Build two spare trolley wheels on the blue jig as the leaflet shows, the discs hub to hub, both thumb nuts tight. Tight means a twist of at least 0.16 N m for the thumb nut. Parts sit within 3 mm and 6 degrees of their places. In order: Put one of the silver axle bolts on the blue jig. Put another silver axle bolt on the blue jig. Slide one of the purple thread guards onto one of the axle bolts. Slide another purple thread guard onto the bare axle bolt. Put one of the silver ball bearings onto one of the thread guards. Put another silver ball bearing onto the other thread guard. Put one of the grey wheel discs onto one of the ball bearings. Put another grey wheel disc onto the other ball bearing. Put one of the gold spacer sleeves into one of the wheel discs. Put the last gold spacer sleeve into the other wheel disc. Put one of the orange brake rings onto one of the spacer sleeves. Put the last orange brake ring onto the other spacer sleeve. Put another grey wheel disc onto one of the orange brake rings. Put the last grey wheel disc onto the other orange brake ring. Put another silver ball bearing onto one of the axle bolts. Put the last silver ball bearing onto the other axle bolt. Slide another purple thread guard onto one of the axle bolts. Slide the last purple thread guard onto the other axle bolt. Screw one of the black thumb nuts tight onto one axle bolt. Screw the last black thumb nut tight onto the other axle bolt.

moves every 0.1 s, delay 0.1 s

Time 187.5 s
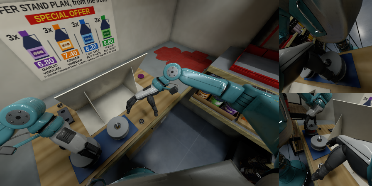C549 R503605310494588453401500513096t515483621i521611621m504611623e595570301 L448610273499600496405500530093t515508624i521400626m504400625e377578238

L500507500
L500504500
hold
hold
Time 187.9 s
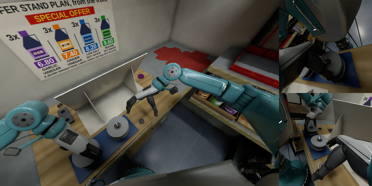C549 R503605310494588453401500513096t515483621i521611621m504611623e595570301 L448613273499600496404500530094t514508624i522400626m504400626e377579237

Lt500493502i499503501m500503500
L500500500t500499500i500499500m500500501
Lt500501500m500499500
Lt500501500i500498500m500498500
L500499500t500502499i500498499m500498499
L500497500t500502499i500497499m500497500
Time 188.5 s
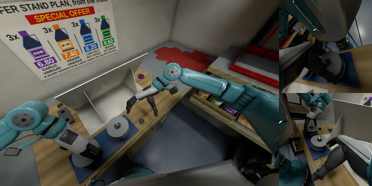C549 R503605310494588453401500513096t515483621i521611621m504611623e595570301 L448613273499600496404500530096t514510624i522398626m504398626e377579237

L500493500t500508497i500492496m500492497
L500488500t501506497i500493497m500492497
L500482500
L500477500i500497499
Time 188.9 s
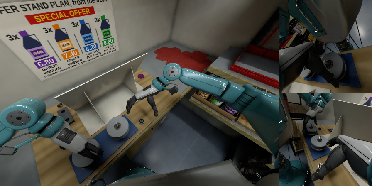C549 R503605310494588453401500513096t515483621i521611621m504611623e595570301 L448608273499600496404500530096t515518620i522391622m504390623e377577238

L500477500
L500481500
L500489500
hold
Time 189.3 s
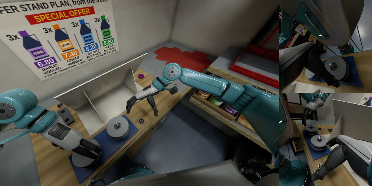C549 R503605310494588453401500513096t515483621i521611621m504611623e595570301 L448600273499600497404500530096t515517621i522389622m504389623e376575241

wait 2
Li499500500m500501500
Lt500499501i498501500m500515501
Lt500497502i496503501m501547489
Lt500494503i495504502m502561467
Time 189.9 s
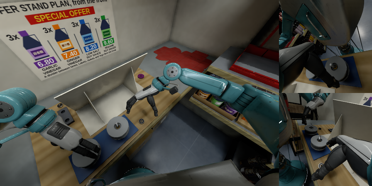C549 R503605310494588453401500513096t515483621i521611621m504611623e595570301 L448600273499600496404500530096t515517620i520390622m504398623e376575241

Li496504502m502549454
Lt500497501m502522464
Lm501506482
Lm500501494
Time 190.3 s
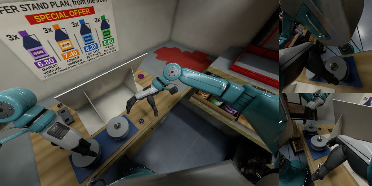C549 R503605310494588453401500513096t515483621i521611621m504611623e595570301 L448600273499600496404500530072t515512623i516394624m506456578e376575241

hold
hold
Lm500500499
L496499502499498500500t500496501
L487497505498494501500i500503501
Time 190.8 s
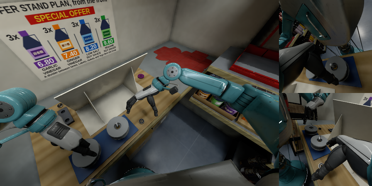C549 R503605310494588453401500513096t515483621i521611621m504611623e595570301 L448600273499600496404500529072t515512623i516395624m506456575e376575241

L478495510497489501500t500493501i500505501
L470494515496485501500t500495501
L465495518496482500500t500493501i500505501
L464497520495481500500i499501499
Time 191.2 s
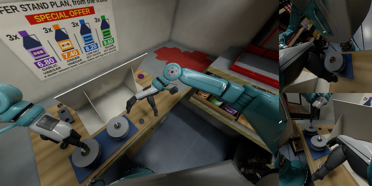C549 R503605310494588453401500513096t515483621i521611621m504611623e595570301 L438598278499600491401500512061t515505624i516403626m506456574e373570236

L465500521495482500500t499494500i499504499
L466502523495482500500i500504498
L466504524495482500500t500496500
L467506525495482500500t500496498i500505493
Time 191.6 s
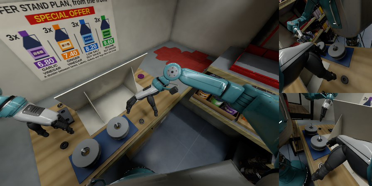C549 R503605310494588453401500513096t515483621i521611621m504611623e595570301 L423598286503599483401501485051t515499624i515410626m506456574e369564231

L468508525496482500500t501495495i500504493
L470510526496481499500t500494493i500504492
L471511527496481499500t500492487i500503492
L471512528496482498500t500495491i500504492
